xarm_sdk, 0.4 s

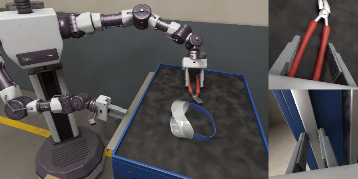R 553 296 64, 71 70 -9, -6 -6 -100, 24. L 565 643 119, 60 -36 -71, -51 -86 0, 57. Camera 1082 78 584, -75 36 -56, 44 90 -1
right.set_servo_cartesian([552.9, 296.3, 63.7, -95.1, 0.0, -45.2])
right.set_gripper_position(198)
left.set_servo_cartesian([564.6, 643.0, 118.6, 180.0, -44.9, -31.0])
left.set_gripper_position(464)

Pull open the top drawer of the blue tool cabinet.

right.set_servo_cartesian([493.5, 238.0, 63.9, -94.9, -0.1, -45.1])
right.set_gripper_position(2)
left.set_servo_cartesian([560.6, 634.0, 193.5, 179.5, -44.8, -31.0])
left.set_gripper_position(376)
